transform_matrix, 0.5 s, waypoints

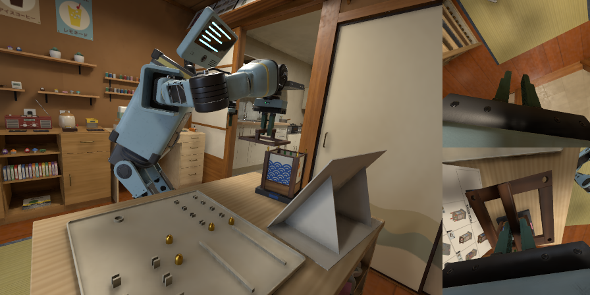R 461 -339 283, -2 0 -100, -75 66 1, 15. L 380 434 239, 0 0 -100, -1 100 0, 20. Base. Camera 265 -1092 360, 4 98 -19, 100 -2 9
right matrix: -0.662 -0.750 -0.017 0.461 -0.750 0.662 -0.001 -0.339 0.012 0.012 -1.000 0.283; gripper: 0.015
left matrix: -1.000 -0.008 0.000 0.380 -0.008 1.000 0.004 0.434 0.000 0.004 -1.000 0.239; gripper: 0.020
base: 0.000 0.000 0.000

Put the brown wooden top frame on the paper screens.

right matrix: -0.659 -0.752 -0.007 0.568 -0.752 0.659 -0.002 -0.256 0.006 0.004 -1.000 0.278; gripper: 0.000
left matrix: -1.000 -0.008 0.000 0.380 -0.008 1.000 0.003 0.434 0.000 0.003 -1.000 0.239
